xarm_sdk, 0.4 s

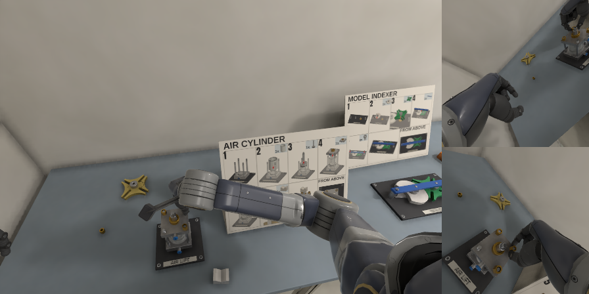R 473 -26 127, 0 -1 -100, 98 19 0, 4, tips 14 33 124, 16 61 125, 6 44 65, -10 41 58, -22 41 53. L 397 335 232, 1 0 -100, -94 34 -1, 12, tips 15 -28 124, 15 -66 125, 7 -44 74, -10 -40 66, -21 -39 60. Base. Head -18 42. Camera 112 -23 672, 71 -23 -67, -31 -95 0
right.set_servo_cartesian([473.3, -26.3, 126.9, -179.9, 0.3, 101.2])
right.set_gripper_position(34)
right.move_thumb(14.3, 33.2, 124.2)
right.move_index(16.2, 60.6, 125.0)
right.move_middle(6.4, 43.7, 64.9)
right.move_ring(-9.9, 40.5, 57.9)
right.move_little(-22.0, 40.8, 52.5)
left.set_servo_cartesian([397.2, 334.6, 231.9, -179.7, -0.1, -110.0])
left.set_gripper_position(105)
left.move_thumb(15.1, -28.0, 124.2)
left.move_index(15.0, -65.8, 125.4)
left.move_middle(6.6, -43.8, 74.0)
left.move_ring(-9.9, -40.2, 65.9)
left.move_little(-21.4, -39.3, 59.7)
base.move(0.0, 0.0, 0.0)
head.move(-17.9, 42.0)

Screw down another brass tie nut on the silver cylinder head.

right.set_servo_cartesian([473.4, -28.0, 127.2, -179.9, -0.2, 142.1])
right.set_gripper_position(83)
right.move_thumb(14.4, 29.4, 123.9)
right.move_index(16.3, 62.8, 124.6)
right.move_middle(6.5, 43.7, 68.0)
right.move_ring(-9.9, 40.5, 59.4)
right.move_little(-21.0, 39.7, 54.5)
left.set_servo_cartesian([397.3, 333.5, 232.2, -179.7, 0.0, -110.1])
left.set_gripper_position(98)
left.move_thumb(15.4, -27.7, 124.2)
left.move_index(14.7, -65.7, 125.3)
left.move_middle(6.6, -43.2, 73.7)
left.move_ring(-9.9, -40.1, 65.7)
left.move_little(-20.9, -39.2, 59.1)
base.move(-0.1, -0.1, 0.0)
head.move(-17.8, 42.0)
